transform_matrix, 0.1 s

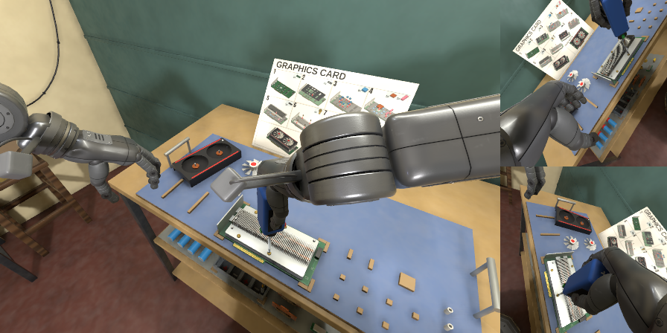R 393 21 186, -3 5 -100, 92 38 -1, 36, tips 15 21 124, 21 71 125, 4 72 125, -12 64 121, -28 67 109. L 411 291 182, 0 0 -100, -65 76 0, 58, tips 15 -10 124, 21 -83 126, 4 -83 125, -12 -84 122, -27 -85 109. Base. Camera 145 15 516, 73 12 -68, 14 -99 -2
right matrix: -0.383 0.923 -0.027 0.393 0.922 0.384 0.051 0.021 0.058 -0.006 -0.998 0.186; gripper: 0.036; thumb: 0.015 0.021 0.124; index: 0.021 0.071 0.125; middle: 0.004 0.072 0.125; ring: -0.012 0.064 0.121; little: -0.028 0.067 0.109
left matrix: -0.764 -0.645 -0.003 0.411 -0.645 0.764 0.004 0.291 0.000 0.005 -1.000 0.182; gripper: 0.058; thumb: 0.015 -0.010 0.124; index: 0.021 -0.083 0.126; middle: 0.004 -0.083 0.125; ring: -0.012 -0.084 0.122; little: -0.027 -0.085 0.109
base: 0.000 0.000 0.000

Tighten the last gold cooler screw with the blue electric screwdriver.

right matrix: -0.382 0.924 -0.034 0.392 0.922 0.383 0.048 0.020 0.057 -0.013 -0.998 0.181; gripper: 0.021; thumb: 0.017 0.056 0.112; index: 0.020 0.050 0.119; middle: 0.004 0.060 0.121; ring: -0.011 0.062 0.121
left matrix: -0.764 -0.645 -0.003 0.412 -0.645 0.764 0.004 0.291 0.000 0.005 -1.000 0.182; index: 0.021 -0.084 0.126; little: -0.027 -0.086 0.109
